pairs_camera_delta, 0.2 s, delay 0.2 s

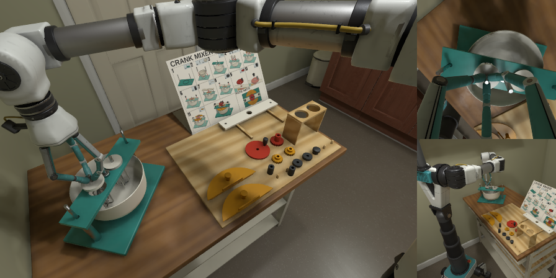R -296 94 543, 5 72 70, 49 -62 61, 4, tips 0 -7 199, 7 5 199, -8 5 199. Base. Camera 616, -5 -72 -70

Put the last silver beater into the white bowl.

position x=+1 y=+8 z=+7 grip=-3 thumb thumb_x=+0 thumb_y=+10 thumb_z=-4 index index_x=-15 index_y=-7 index_z=-6 middle middle_x=+16 middle_y=-9 middle_z=-8 | base forward=+0 left=+0 turn_left=+0.0
